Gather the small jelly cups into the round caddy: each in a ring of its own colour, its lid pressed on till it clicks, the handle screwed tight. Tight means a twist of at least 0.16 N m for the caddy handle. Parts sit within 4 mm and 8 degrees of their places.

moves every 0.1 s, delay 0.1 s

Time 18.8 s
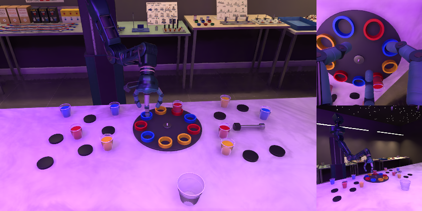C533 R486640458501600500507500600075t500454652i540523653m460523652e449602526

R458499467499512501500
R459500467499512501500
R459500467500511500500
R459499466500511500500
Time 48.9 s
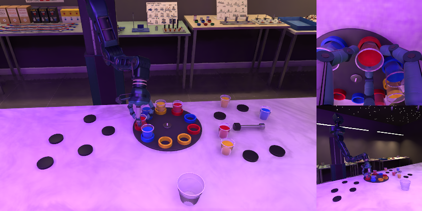C533 R482653460500600500509500600048t500468652i528516652m472516652e445606530

R498481500t500489500i510505500m490506500
R491474499500502500500t500490500
R482471498500504500500
R469478496500507500500t500497500
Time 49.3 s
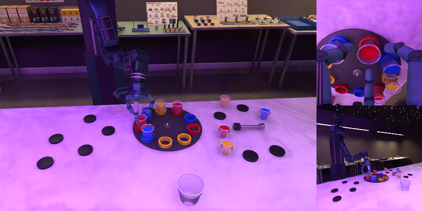C533 R479644460500600500511500599068t500458652i537521652m463521652e445605529

R457488495500510500500
R452496494501511500500
R452500493501512501500
R454507494500512501500
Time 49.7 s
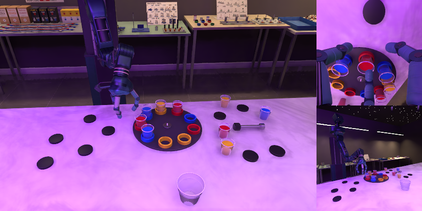C533 R461640458501600500526500597071t500456652i538522652m462522652e439607529

R458514495500511500500
R470523496500507500500
R484529498500504501500
R494526499
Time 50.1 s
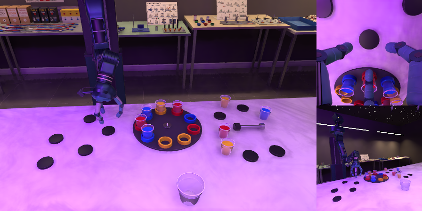C533 R445649456500600501539499592071t500456652i538522652m462522652e431609531

R498519500
R500509500
hold
R500500500
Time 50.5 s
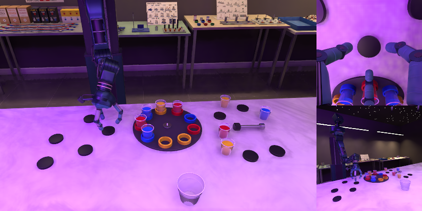C533 R445654456500600500539500592071t500456652i538522652m462522652e431610533

hold
R500501500i499500500
R500507500t500504500i495497500m505497500
R500514500t500500501i500500501m500500501
R500519500t500500501i501500500
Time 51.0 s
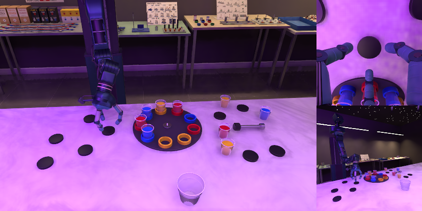C533 R445657456500600500539500592067t500458652i536521652m464521652e431610533

R500520500t500499500m498501500
R500517500
R500511500
R500505500
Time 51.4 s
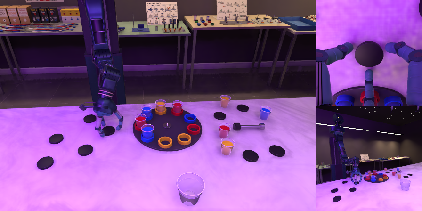C533 R445664456500600500539500592070t500457653i537522652m463522653e430610534

hold
hold
Rt500505500i496498500m504498500
R500501500
Rt500505500
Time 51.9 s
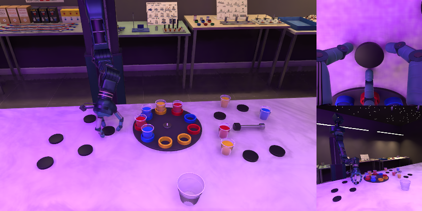C533 R445664456500600500539500592069t500458652i537522652m463522652e430610534

Rt500505500i496498500m504498500
Rt500505500i496498500m504498500
Rt500505500i496498500m504498500
Rt500505500i496498500m504498500
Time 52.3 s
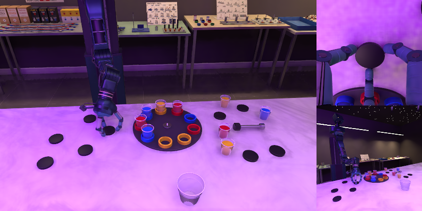C533 R445664456500600500539500592059t500465652i534519652m466520652e430611534

Rt500501500i499499500m501499500
Rt500502499i496498499m504498499
R500501500
R500496500
R500488500
R500477500
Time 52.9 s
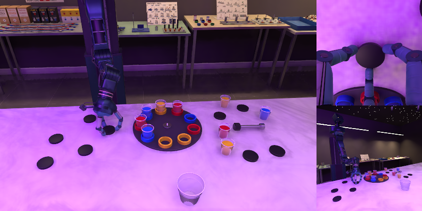C533 R445663456500600500539500592057t500466652i533519652m467519652e430611534

R500466500
R505459502
R515457506500498500500
R527465511500496500500
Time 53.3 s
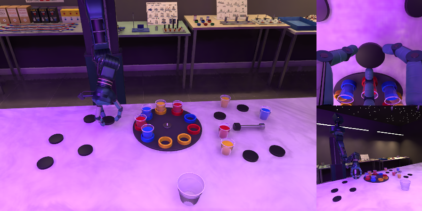C533 R446648456500600500539500592057t500466652i533519652m467519652e431610532

R539479516500494500500
R547492520501492500500
R549498521501492500500
R549500521501492500500
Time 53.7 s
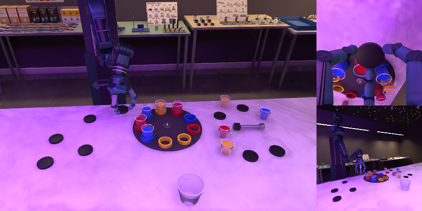C533 R464640463500600500530501596057t500466652i533519652m467519652e437609532

R549500521500492500500
R548500521500493499500
R549500521501493499500
R549500521501493500500
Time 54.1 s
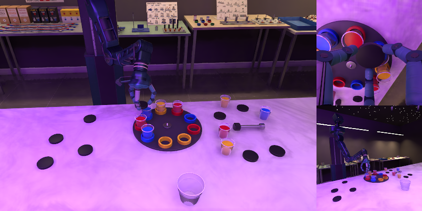C533 R488640474500600500517500598057t500466652i533519652m467519652e448607535

R549500521500493500500
R549500521500493499500
R549500521500494499500
R546500520500495499500
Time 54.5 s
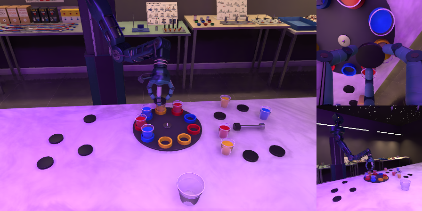C533 R506640482499600500508500600057t500466652i533519652m467519652e456604536

R542499518500496499500
R534499515500497500500
R525500511500497500500
R515500506
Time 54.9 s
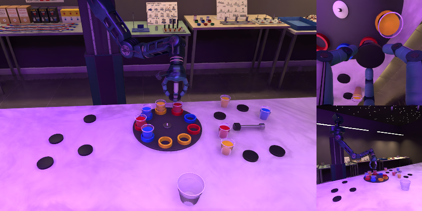C533 R524640489499600500502500600057t500466652i533519652m467519652e468597538

hold
hold
R499500500
hold
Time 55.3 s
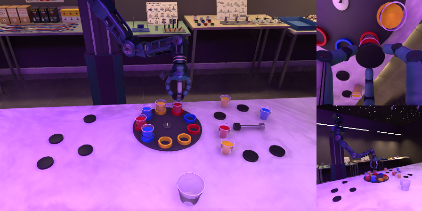C533 R526640490500600500502500600057t500466652i533519652m467519652e469596538

R500504500
R499510499
R499515499
R499518499
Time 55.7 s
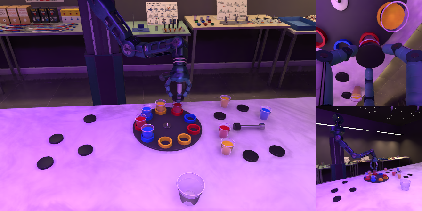C533 R525643490500600500502500600057t500466652i533519652m467519652e469597538

R499517499
R499513499
R500507500
hold
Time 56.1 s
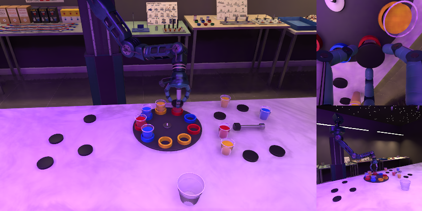C533 R525649490500600500502500600057t500466652i533519652m467519652e468597538

hold
R500501500
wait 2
R500500500t500501500i498499500m502499500
R500499500t500499500i499500500m501500500
R500499500i501501500m499501500
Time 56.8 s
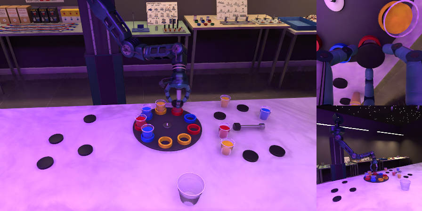C533 R525649490500600500502500600057t500466653i533519652m467519652e468598538

R500497500t500498500i502501500m498501500
R498488500t500498500i502501500m498501500
R494480499t500496500i503502500m497502500
R480479498500501500500t500492500i505503500m495503500
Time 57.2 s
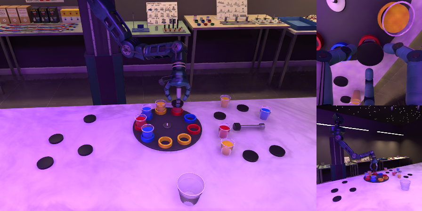C533 R525646490500600500502500600061t500463653i535520652m465520652e468598538

R464483496500503500500i503502500m497502500
R452491495500504500500
R447497494501504500500
R446500495501505501500
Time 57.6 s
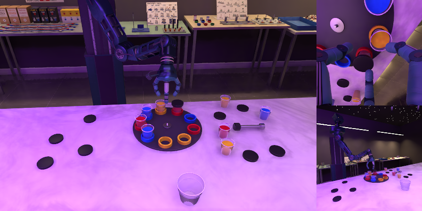C533 R509640488501600499506501600071t500456653i538522652m462522652e459603539

R446500495500506501500
R447501495500506501500
R447501494500507501500
R446500494500508501500
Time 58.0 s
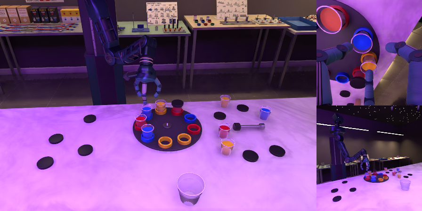C533 R485640486500600500515500599071t500456653i538522652m462522652e445610542

R446500494500509500500
R447501495500510500500
R447501495500511501500
R446500495500511501500
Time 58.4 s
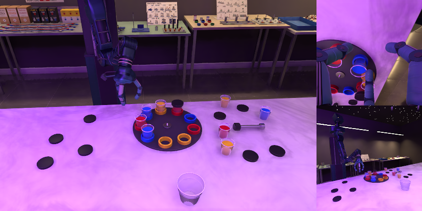C533 R459640483501600500531500595071t500456653i538522652m462522652e431614547

R446500494500512501500
R447500494500513501500
R447501494500513501500
R447504494500513501500
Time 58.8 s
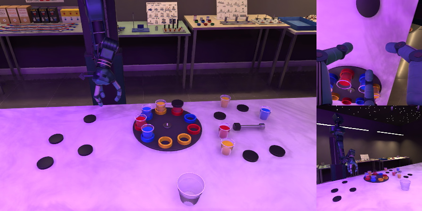C533 R439640481501600500546500589071t500456653i538522652m462522652e426615550

R450509495500512501500
R462520497500509501500
R477530498500506501500
R490530499
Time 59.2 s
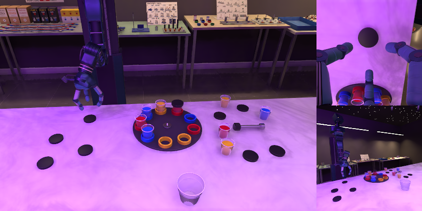C533 R419648479501600501560499580071t500456653i538522652m462522652e421616553

R497523499
R500512499
hold
hold
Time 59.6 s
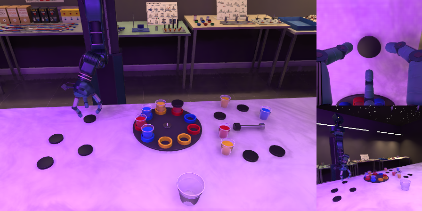C533 R418654479500600500560500580071t500456653i538522652m462522652e421616555

hold
R500506500t500501500m501500500
R500514500
R500519501
R501519500
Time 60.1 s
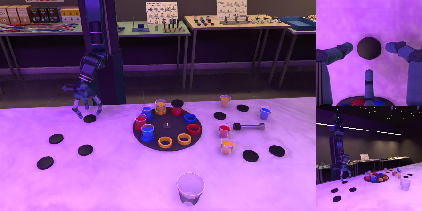C533 R418657479500600500560500580071t500457653i538522652m462522652e421616556

R501515500
R500510500
R500505500
hold
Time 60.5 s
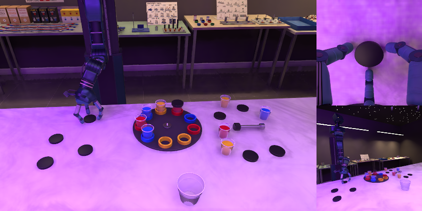C533 R418664479500600500560500580071t500457653i538522652m462522652e421616557

hold
Rt500505500i496498500m504498500
R500500500
Rt500505500m504498500
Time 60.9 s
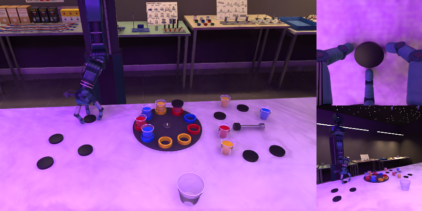C533 R418664479500600500560500580067t500459653i537521652m464521652e421616557

Rt500505500i496498500m504498500
Rt500505500i496498500m504498500
Rt500505500i496498500m504498500
Rt500501500i499500500m501500500
Rt500503499i496498499m504498499
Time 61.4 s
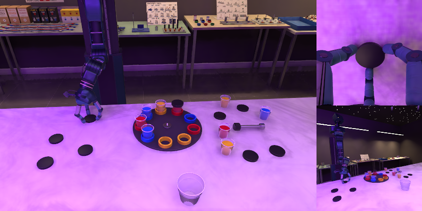C533 R418664479500600500560500580057t500465653i533519653m467519653e421616557

R500496500
R500488500
R500477500
R500466500
R506459501500499500500
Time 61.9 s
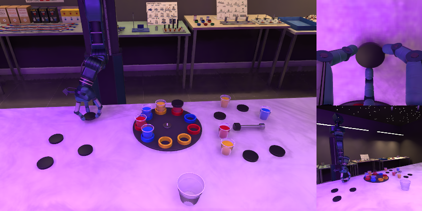C533 R418657479500600500560500580056t500466652i533519652m468519652e421616556

R516457502500495500500
R528465504500490500500
R541479506501486500500
R550492508501483500500
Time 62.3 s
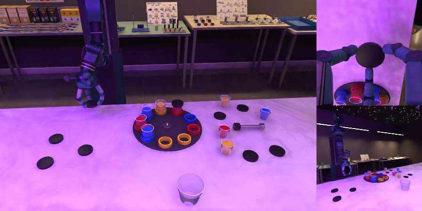C533 R427641480500600499552501586056t500466652i533519652m468519652e424616551

R553498508500482499500
R553500508500482499500
R552500508501482499500
R552500508501483499500
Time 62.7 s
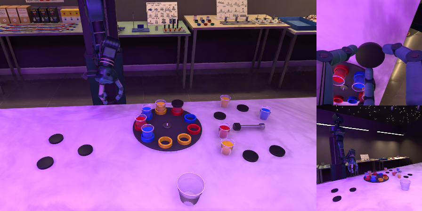C533 R450640484500600499527501596056t500466652i533519652m468519652e428615551

R553500507500484499500
R553500507500484499500
R553500508500485499500
R553500509500486499500
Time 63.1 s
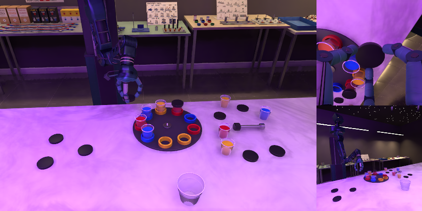C533 R473640487500600500503500600056t500466652i533519652m468519652e436613547

R552500508500487499500
R549500507500488499500
R545500507500489500500
R537499506500491500500
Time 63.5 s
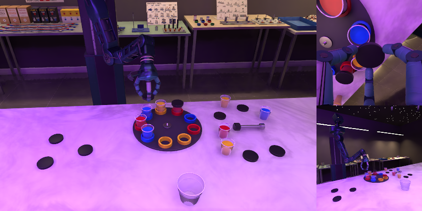C533 R495640491500600500484500599056t500466652i533519652m468519652e446610544

R527499504500494499500
R516500502
R506500501500499499500
hold
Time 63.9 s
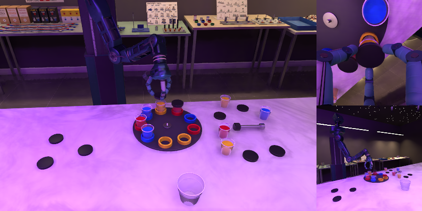C533 R505640492500600500477500597056t500466652i533519652m468519652e451608543

hold
hold
R500507500
R500514499
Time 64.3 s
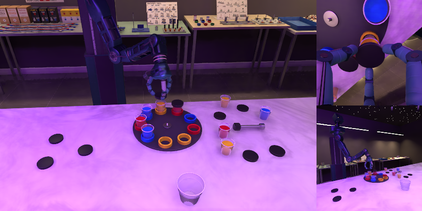C533 R505640492500600500476500597056t500466652i533519652m468519652e450609543

R500518499
R500519500
R499516500
R499510500
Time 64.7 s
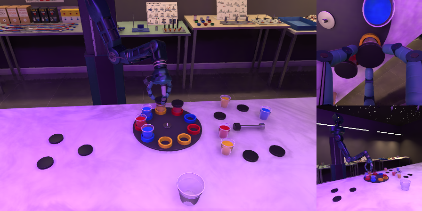C533 R505647492500600500476500597056t500466652i533519652m468519652e449609544

R500505500
hold
hold
R500500500t500502500i497499500m503499500
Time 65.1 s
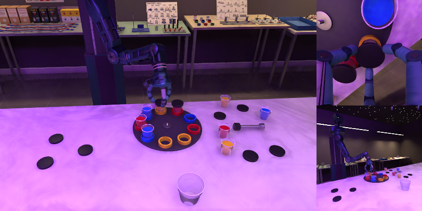C533 R505649492500600500476500597056t500465653i532519652m468519652e448610545

R500499500t500501500i499500500m501500500
Rt500499500i501500500m499500500
R500497500t500499500i501501500m499501500
R499489499t500498500i502501500m498501500
R496481496500501500500t500497500i502501500m498501500
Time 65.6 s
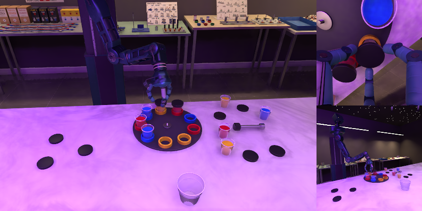C533 R505648492500600500476500597059t500464653i533519652m467519653e448610545

R486479487500505500500t500493500i505503500m495503500
R474482478500509500500t500493500
R466490471500512500500
R462496467500513500500
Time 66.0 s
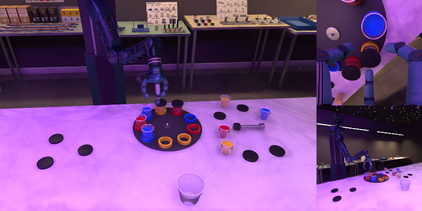C533 R497640485501600500486501599070t500457653i538522652m462522653e448609542

R460499465500513500500
R460500465500514501500
R461501466500514501500
R461500466500513500500
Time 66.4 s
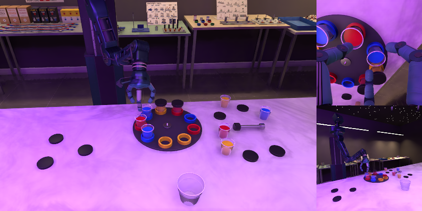C533 R478640468500600500509500600072t500456653i538522652m462522652e442608534

R461500466500513500500
R460500466499513501500
R460500466499512501500
R461500466500511500500
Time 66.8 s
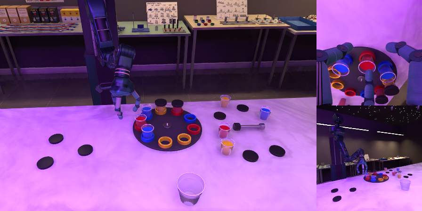C533 R463640456500600500525500597072t500456653i538522652m462522652e439606528

R461499466500511500500
R461499466499511501500
R460500466499511501500
R460501466499510500500
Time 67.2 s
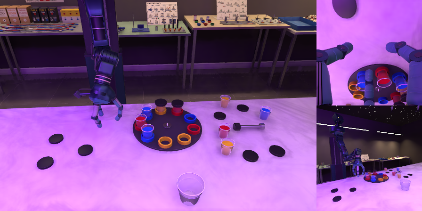C533 R446640441500600500541500591072t500456653i538522652m462522652e435602518

R461504466499510500500
R464510468500509500500
R474521477500506500500
R484529486499503501500
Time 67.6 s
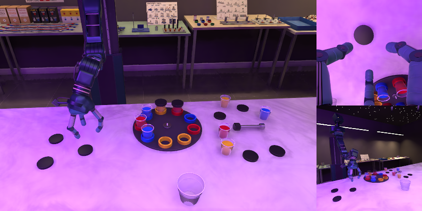C533 R429643427501600501553499585072t500456653i538522652m462522652e429595507

R493528494
R499521499
R502511501499500500500
R501504501
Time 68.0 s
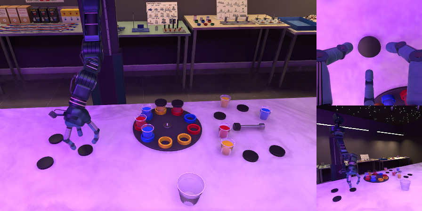C533 R427654424500600500555500584072t500456653i538522652m462522652e428592504

hold
hold
R501507500i499499500m501500500
R501514499
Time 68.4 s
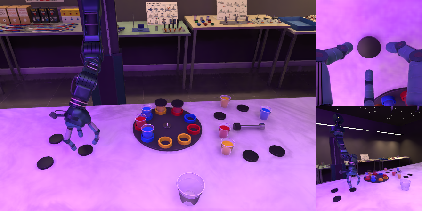C533 R427654424500600500555500584072t500456653i538522652m462522652e428592505

R501518499
R500519500
R500516500
R500511500
